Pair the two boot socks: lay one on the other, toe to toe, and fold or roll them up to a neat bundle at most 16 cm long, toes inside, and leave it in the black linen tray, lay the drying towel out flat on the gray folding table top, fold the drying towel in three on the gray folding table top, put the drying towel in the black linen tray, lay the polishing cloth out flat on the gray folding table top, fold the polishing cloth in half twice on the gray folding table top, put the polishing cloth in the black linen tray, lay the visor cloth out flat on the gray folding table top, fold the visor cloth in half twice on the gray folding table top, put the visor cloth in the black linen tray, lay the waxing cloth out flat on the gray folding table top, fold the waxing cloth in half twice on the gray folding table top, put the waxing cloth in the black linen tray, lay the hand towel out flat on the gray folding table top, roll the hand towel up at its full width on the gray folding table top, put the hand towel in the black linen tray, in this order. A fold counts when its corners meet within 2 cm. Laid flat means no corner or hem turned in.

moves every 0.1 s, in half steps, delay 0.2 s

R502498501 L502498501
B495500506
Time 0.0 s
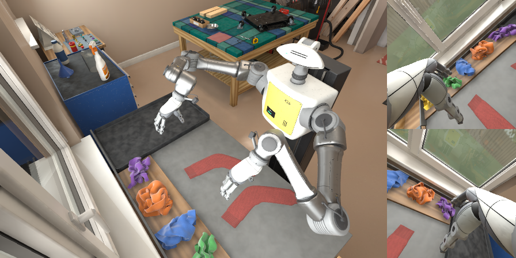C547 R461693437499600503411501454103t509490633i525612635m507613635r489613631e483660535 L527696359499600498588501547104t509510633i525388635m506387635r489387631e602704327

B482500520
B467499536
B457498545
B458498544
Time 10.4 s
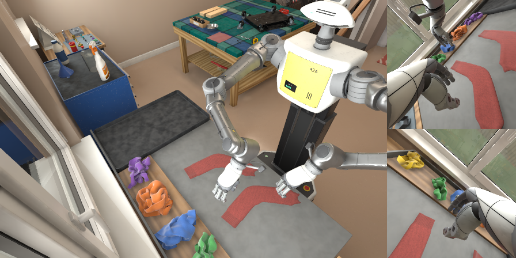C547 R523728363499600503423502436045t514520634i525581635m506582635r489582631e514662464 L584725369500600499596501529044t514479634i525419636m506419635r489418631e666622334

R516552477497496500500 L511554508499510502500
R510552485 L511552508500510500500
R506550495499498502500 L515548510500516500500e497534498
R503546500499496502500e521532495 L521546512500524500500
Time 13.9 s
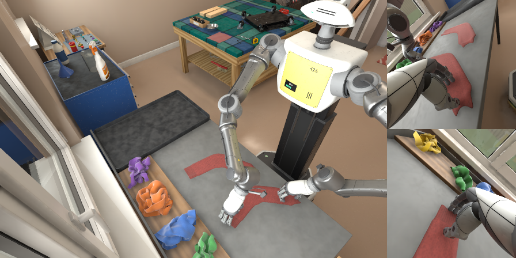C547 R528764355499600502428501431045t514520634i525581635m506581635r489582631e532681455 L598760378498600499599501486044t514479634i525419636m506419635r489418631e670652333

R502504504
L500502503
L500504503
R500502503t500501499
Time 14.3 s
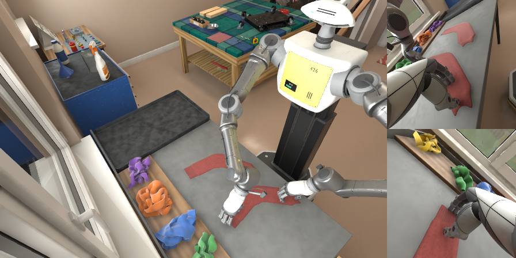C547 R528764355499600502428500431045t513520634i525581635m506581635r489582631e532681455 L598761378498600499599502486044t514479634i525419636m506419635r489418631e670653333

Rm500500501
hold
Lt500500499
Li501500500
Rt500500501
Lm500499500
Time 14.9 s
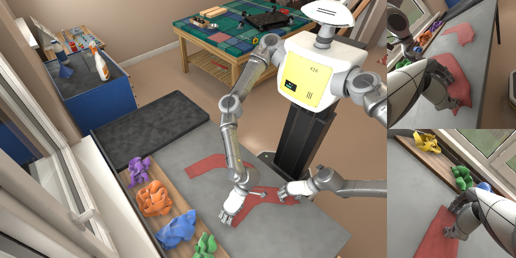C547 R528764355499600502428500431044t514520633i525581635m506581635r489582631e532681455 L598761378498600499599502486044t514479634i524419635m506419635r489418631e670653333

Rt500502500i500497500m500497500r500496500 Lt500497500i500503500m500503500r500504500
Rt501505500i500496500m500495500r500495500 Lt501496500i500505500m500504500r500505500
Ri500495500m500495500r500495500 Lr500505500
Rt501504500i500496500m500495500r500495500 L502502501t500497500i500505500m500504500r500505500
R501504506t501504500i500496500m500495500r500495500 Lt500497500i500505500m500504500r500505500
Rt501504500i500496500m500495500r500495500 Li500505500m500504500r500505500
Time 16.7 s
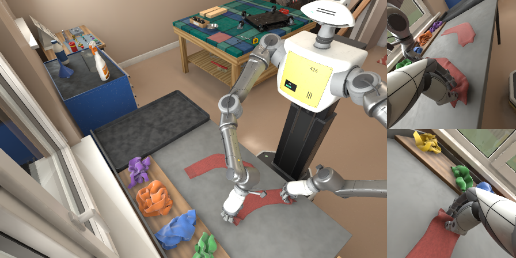C547 R528764355499600502428501431010t516534634i524563635m506559635r489559632e532681455 L598761378498600499599502486009t516463634i525437637m506439636r489441632e670653333

Rt501508499i500496500m500495500 Lt501495500m500506500
Rt501503499i500496500 Lt501494500m500501499
R500504503i500495500 Lt501493499
Ri500495500 Lt501491499
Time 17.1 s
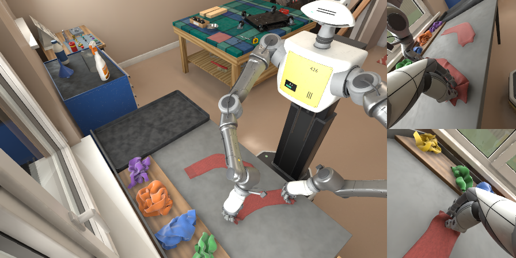C547 R528764356499600502428501431002t516537635i524558635m506554636r489552632e532681455 L598761378498600499599502486003t517460635i525436635m507444636r489448632e670653333

Ri500495499 Lt501487495i499505498m500506498r500498500
Rt502513496i499496498m500497498 Lt503474489i498513495m499510496
R499502504t503527490i497489495m499493496 Lt505462479i497521491m499515493
R499492504t505540482i496483491m499489494 L500492503t505461479
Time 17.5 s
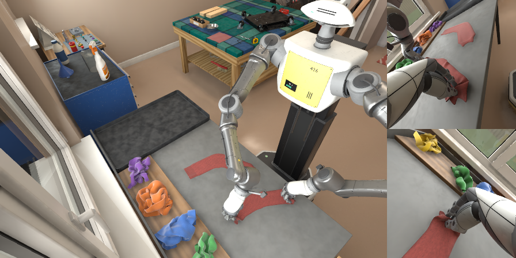C547 R528764355499600502428501431000t516536635i525553635m506552636r489552632e532681454 L598761378498600499599502486001t517456636i525436635m507442636r489449632e670653333

R501476506t505540481i496482490m499489494 L499476502t505462479
R499456509t505539481i496481490 L492456504t505462479
R497440515t505538481m500489494 L490440508t505461479m495516492
R493440520t505538481 L488438511500502500500t505461479
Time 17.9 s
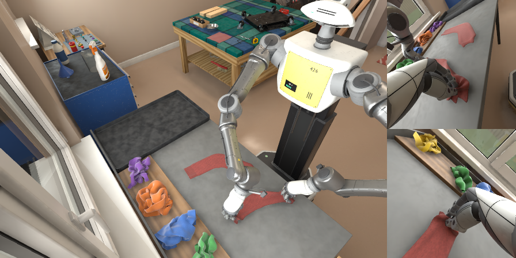C547 R528763356499600502428501431000t517540635i524554635m505551635r489552632e531680455 L598759378498600499599502486000t517456635i527441634m510441637r489447632e670651333

R491446520t505538481 L485446511t505462479
R488452521500504500500t505538481 L482454515500504500500t505464480e477460498
R486458524501506498500t505538481 L481458516500506500500t505464480
R480460532501506498500t505537481 L478458521500508500500t505464480
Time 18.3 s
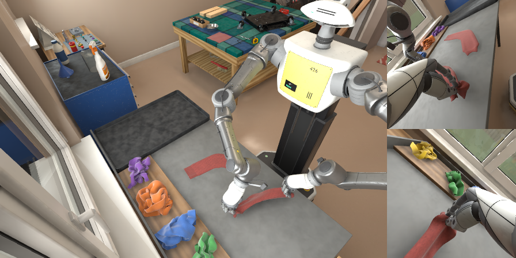C547 R526751359499600502428500431000t517541634i526554635m504551635r489551632e524674459 L595748380498600499599502485000t518453634i528440634m504448634r489447631e670642332

R475458539500508500500t505537481i494479490 L474458526500508497500t505464480
R471460545500508500500t505537481 L473462532500508497500t505464480
R468464549500508500500t505537481 L470464535500508500500t505464480
R466468552501508498500t505537481e470490543 L468468539500508500500t505464480
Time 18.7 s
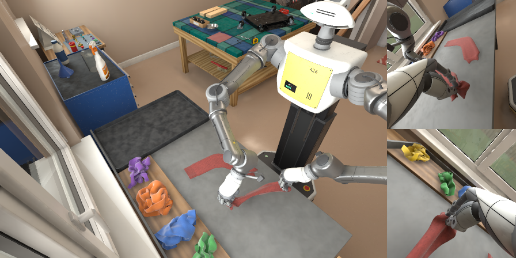C547 R522743364499600502425500434000t517541634i526555635m504551635r489551632e517670464 L590739383499600500598501480000t518453634i528440634m503449634r489448631e664634332

R464472555503508500500t505538481 L466472542500508500500t505464480
R459478562502508501500t505538481 L462478544499506502500t505464480
R460480565500506500500t505537481 L461482546499506502500t505464480
R463484557501506498500t505537480 L466486542500506500500t505464480e437492510
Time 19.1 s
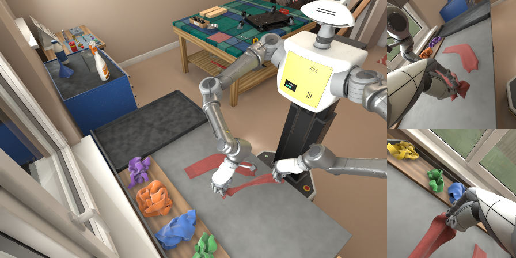C547 R515736374499600502421501439000t517541634i526555636m504551635r489551632e509666473 L583732391499600500597501474000t518453634i528440634m503449634r489448631e653630332

R469490547t505537480 L476492534500506500500t505464480
R485496528t505537480 L488496521t505464480
R495498511500502500500t505537480 L497496508t505464480
Rt505537480 Lt505464480
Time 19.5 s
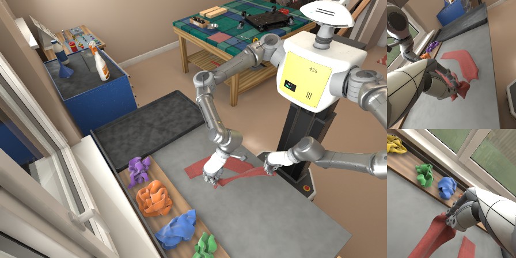C547 R507733386500600502419501442000t517542634i526555636m504551635r489551632e503664484 L576730399499600500595501470000t518453634i528440634m503449634r489448631e641629334

Rt505537480 Lt505464480
R500498503t505537480 Lt505464480
Rt505537480 Lt505464480
R499498504t505537480 Lt505464480
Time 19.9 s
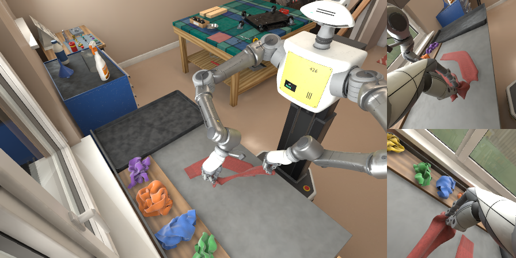C547 R507733387500600502418501443000t517542634i526555636m504551635r489551632e502664485 L575730399498600500595501470000t518453634i528440634m503449634r489448631e640629334

R499498504t505537480 Lt505464480
Rt505537480 Lt505464480
Rt505537480 Lt505464480
Rt505537480 Lt505464480
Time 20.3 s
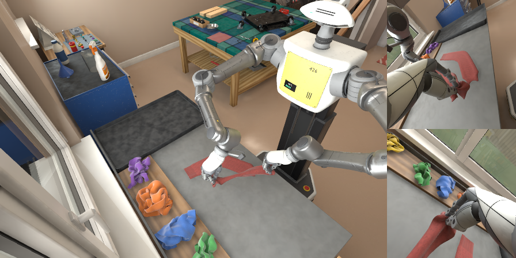C547 R506733387500600502418501443000t517542634i526555636m504551635r489551632e502664485 L575730399498600500595501470000t518453634i528440634m503449634r489448631e640629334

Rt505537480 Lt505464480
Rt505537480 Lt505464480
Rt505537480 Lt505464480
Rt505537480 Lt505464480
Rt505537480 Lt505465480
Rt505537480 Lt505465480
Rt505537480 Lt505464480
Rt505537480 Lt505465480
Rt505537480 Lt505465480
Rt505537480 Lt505465480
Rt505537480 Lt505465480
Rt505537480 Lt505465480
Rt505537480 Lt505465480
Rt505537480 Lt505465480
R499498504t505537480 L499498504t505465480
R493500524t505537480 L492498519t505465480
R484500547500502500500t505537480 L481498538500502500500t505465480
R472500575500504500500t505537480 L467500557500504500500t505465480e423508519
R463500594500504500500t505537480 L457500572500504500500t505465480
R460500602500504500500t505537480e477496592 L454500575500506500500t505465481
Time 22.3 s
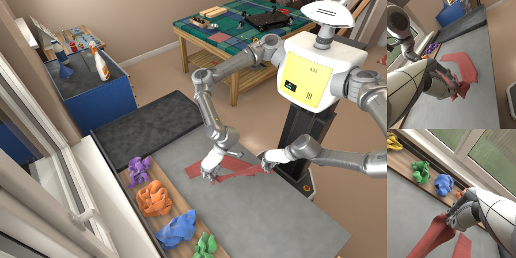C547 R505733391499600502418501443000t517542634i526555636m504551635r489551632e500663489 L573730403498600500595502469000t518453634i528440634m503449634r489448631e636630335

R463502598500506500500t505537480 L460500575500506500500t505465481
R467500589500506500500t505537480 L463500567499506502500t505465480
R471502580503506500500t505537480 L466502562499504502500t505465480e425510540
R474502572503504500500t505537480 L468502556499504502500t505465480
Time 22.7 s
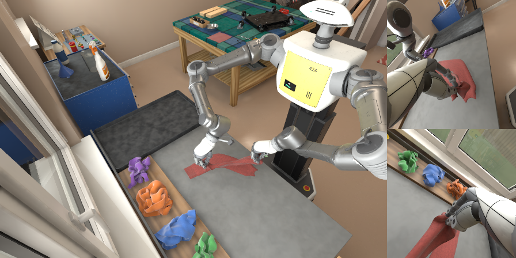C547 R496734411499600501416500446000t517542634i526555636m504551635r489551632e495662508 L564730417499600500594501466000t518453634i528440634m503449634r489448631e616632341

R475504568501504498500t505537480 L470504553500506500500t505465481
R476504562500506500500t505537480i494478489 L474504548502506501500t505465481
R479504554500506500500t505537480 L478504541500506503500t505465481e462510530
R483504545500506500500t505537481 L483506535t505465480
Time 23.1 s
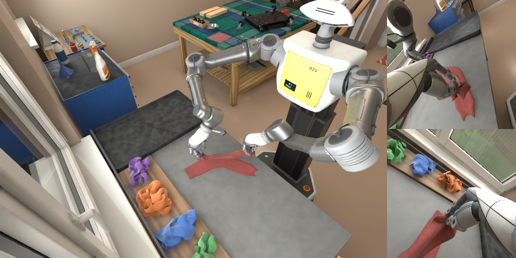C547 R490735427499600502414501449000t517542634i526555636m504551635r489551632e493659523 L556731429499600499593501462000t518453634i528440634m503449634r489448631e601634349

R488504538t505537481 L484506530500504500500t505465480
R491506530502504501500t505537481 L486506524500506500500t505465480
R493508524503506500500t505537481 L490506518500506500500t505465481
R495508514501506498500t505537481 L495508511502504501500t505465481
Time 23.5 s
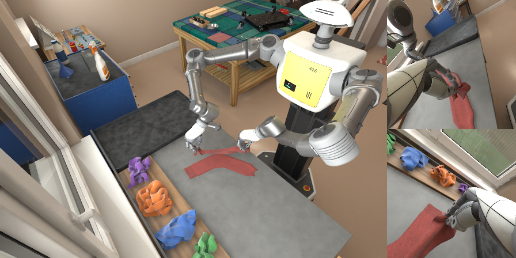C547 R485736437500600501412500452000t517542634i525555636m504551635r489551632e494658532 L552733437499600500591501459000t518453634i528440634m503449634r489448631e594635355

R497508508500504500500t505537481 L498512506502504501500t505465481
R500518500t505537481 L502520501t505465480
R501530496t505537481 L504530498t505465480e498528499
R499538494t505537481 L503538495t505465481
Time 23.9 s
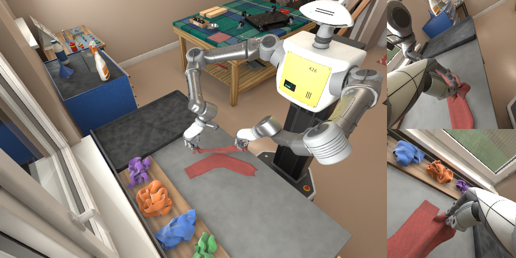C547 R484738440500600502410501456000t517542634i525555636m504551635r489551632e494659535 L549735440499600500590501456000t518453634i528440634m503449634r489448631e591638357

R500540493t505537481 L501540491t505465481
R502538490t505537481 L502538487t505465481
R505534482t505537481 L502534480t505465480
R504530476t505537481 L504530473t505465480
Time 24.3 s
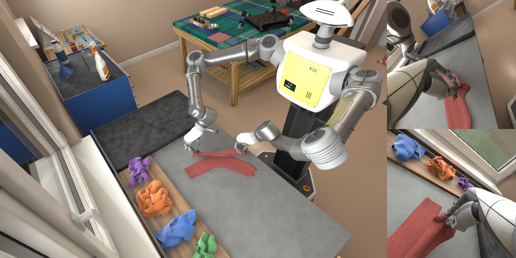C547 R483746439500600502410501456000t517542634i525555636m504551635r489551632e495663533 L549743439499600500590501456000t518453634i528440634m503449634r489448631e592645357

R503526471t505537481 L505528469t505465481
R502524472t505537481 L502526470t505465481e519516487
R502522472t505537481 L501524471t505465481
R501520474t505537481 L501520474t505465480
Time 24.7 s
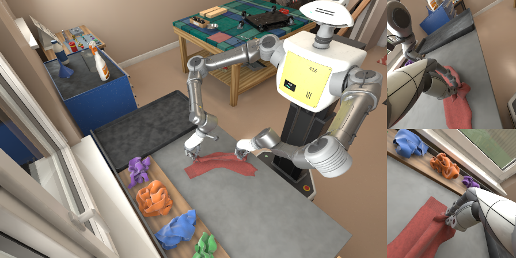C547 R483753435500600503410501456000t517542634i525555636m504551635r489551632e496669527 L550750434499600500590501456000t518453634i528440634m503449634r489448631e596651354

R503518475t505537481 L503518475t505465480
R503514478t505537481 L502514480t505465481
R501508484t505537481 L502508487t505465481
R503502492t505537481 L502504494t505465481
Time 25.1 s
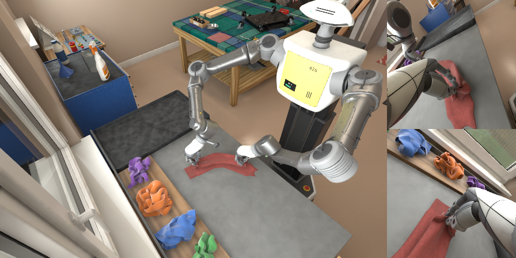C547 R483758430500600503410501456000t517542634i525555636m504551635r489551632e497672521 L549754429499600500590501456000t518453634i528440634m503449634r489448631e600654351

Rt505537481 Lt505465480
Rt505537481 Lt505465480
Rt505537481 Lt505465481
Rt505537481 Lt505465481
